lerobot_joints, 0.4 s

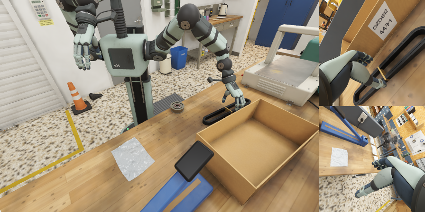R joints 157 -4 67 77 72 -34 -9, 463 43 336, 0 0 -100, 100 0 0, 81, tips 13 -10 103, 18 89 104, 3 90 105, -11 90 102. L joints 139 26 -75 110 -47 8 -15, 312 607 53, 0 1 -100, -80 -60 -1, 70, tips 12 2 105, 17 -80 106, 3 -81 105, -11 -81 102. Torso joints 696. Camera 933 357 522, -77 -14 -62, -14 99 -5
{"right_j1.pos": 156.6, "right_j2.pos": -4.3, "right_j3.pos": 67.3, "right_j4.pos": 77.4, "right_j5.pos": 72.1, "right_j6.pos": -34.1, "right_j7.pos": -8.8, "right_grip.pos": 100, "right_thumb_x.pos": 12.5, "right_thumb_y.pos": -10.3, "right_thumb_z.pos": 103.3, "right_index_x.pos": 17.8, "right_index_y.pos": 89.0, "right_index_z.pos": 104.3, "right_middle_x.pos": 3.3, "right_middle_y.pos": 89.6, "right_middle_z.pos": 105.3, "right_ring_x.pos": -10.6, "right_ring_y.pos": 89.9, "right_ring_z.pos": 102.2, "left_j1.pos": 139.5, "left_j2.pos": 26.4, "left_j3.pos": -74.6, "left_j4.pos": 110.1, "left_j5.pos": -47.4, "left_j6.pos": 8.4, "left_j7.pos": -15.2, "left_grip.pos": 87, "left_thumb_x.pos": 12.2, "left_thumb_y.pos": 1.8, "left_thumb_z.pos": 104.7, "left_index_x.pos": 17.5, "left_index_y.pos": -80.4, "left_index_z.pos": 105.6, "left_middle_x.pos": 3.5, "left_middle_y.pos": -80.8, "left_middle_z.pos": 105.2, "left_ring_x.pos": -10.8, "left_ring_y.pos": -81.0, "left_ring_z.pos": 101.9, "t1.pos": 696.0}

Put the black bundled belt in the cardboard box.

{"right_j1.pos": 156.6, "right_j2.pos": -4.2, "right_j3.pos": 67.3, "right_j4.pos": 77.6, "right_j5.pos": 72.1, "right_j6.pos": -34.0, "right_j7.pos": -8.8, "right_grip.pos": 100, "right_thumb_x.pos": 12.5, "right_thumb_y.pos": -10.3, "right_thumb_z.pos": 103.3, "right_index_x.pos": 17.8, "right_index_y.pos": 89.0, "right_index_z.pos": 104.3, "right_middle_x.pos": 3.3, "right_middle_y.pos": 89.6, "right_middle_z.pos": 105.3, "right_ring_x.pos": -10.6, "right_ring_y.pos": 89.9, "right_ring_z.pos": 102.2, "left_j1.pos": 135.2, "left_j2.pos": 30.3, "left_j3.pos": -71.0, "left_j4.pos": 109.5, "left_j5.pos": -46.7, "left_j6.pos": 13.3, "left_j7.pos": -15.9, "left_grip.pos": 87, "left_thumb_x.pos": 12.3, "left_thumb_y.pos": 1.6, "left_thumb_z.pos": 104.4, "left_index_x.pos": 17.4, "left_index_y.pos": -80.6, "left_index_z.pos": 105.5, "left_middle_x.pos": 3.5, "left_middle_y.pos": -81.0, "left_middle_z.pos": 105.3, "left_ring_x.pos": -11.1, "left_ring_y.pos": -81.0, "left_ring_z.pos": 102.3, "t1.pos": 696.2}
